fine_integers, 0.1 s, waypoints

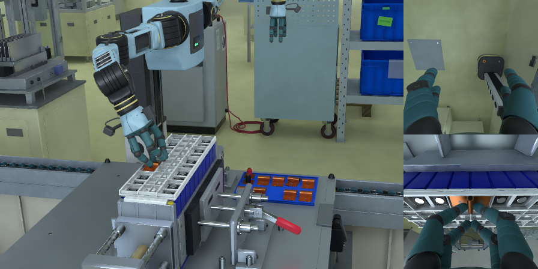R 215 -784 227, 46 0 -89, 0 100 0, 8, tips 19 -13 131, 19 12 131, -19 7 132, -19 -7 132. L 370 342 338, 0 0 -100, 0 -100 0, 112, tips 19 66 131, 19 -66 131, -19 -66 131, -19 66 131. Base. Camera 666 -2009 734, -25 91 -33, 97 25 -3
21545,-78430,22670,11,26585,-9,810,1857,-1251,13076,1857,1179,13089,-1857,660,13155,-1857,-674,13150,36997,34152,33756,-31415,-14,26,11170,1856,6611,13104,1857,-6616,13100,-1857,-6616,13100,-1857,6613,13101,0,0,0

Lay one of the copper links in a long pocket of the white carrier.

21598,-78503,22686,38,26519,-26,2310,1857,-1999,13074,1857,2013,13093,-1857,1841,13154,-1857,-1908,13157,37036,34136,33749,-31421,-17,12,11170,1856,6611,13104,1857,-6616,13100,-1857,-6616,13100,-1857,6614,13101,1,-7,8
